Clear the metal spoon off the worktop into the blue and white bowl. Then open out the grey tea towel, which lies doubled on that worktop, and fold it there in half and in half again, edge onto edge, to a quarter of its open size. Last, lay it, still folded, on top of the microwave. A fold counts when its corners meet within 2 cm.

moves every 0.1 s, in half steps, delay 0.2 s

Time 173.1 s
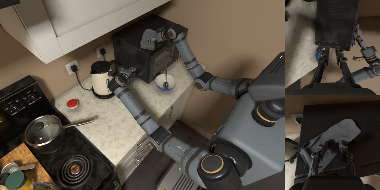C551 R523655492450562561577499564039e598668413 L494671431532542585515409539018e530674327

R476500490498456501500
R476500490500456500500
R477500492501458502500
R481500490501460502500
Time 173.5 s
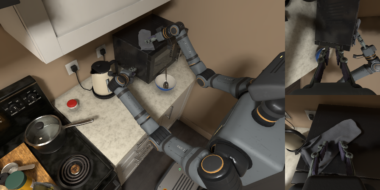C551 R518655491435562544556500583039e601665417 L494671431532542585515409539018e530674327

R483502489500462500500
R486502487500464500500
R487502484500468500500
R490500485500470500500
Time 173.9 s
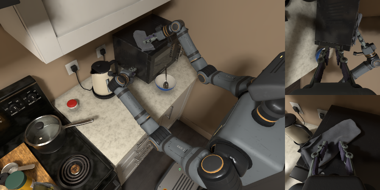C551 R515655490426561528535500594039e602661420 L494671431532542585515409539018e530674327

R491500487500474500500
R492500489500476500500
R494500489500480500500
R497500490500486500500
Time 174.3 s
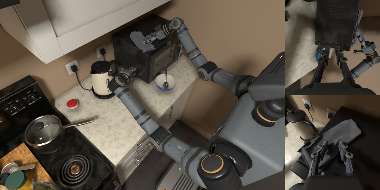C551 R513655488422561515518500598039e601657422 L495671431532542585515409539018e530674327

hold
hold
hold
R494502489
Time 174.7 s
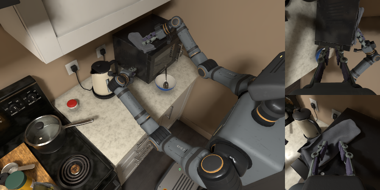C551 R512655488421561508509500600039e600654423 L494671431532542585515409539018e530674327

R489502483
R483502477
R482502475
R480502475
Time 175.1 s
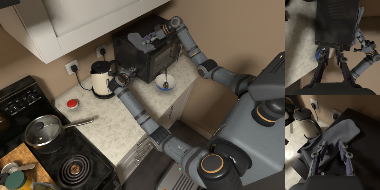C551 R511655487421561507509500600040e600654422 L495671431532542585515409539018e530674327

R480502475
R481502474
R482502475
hold
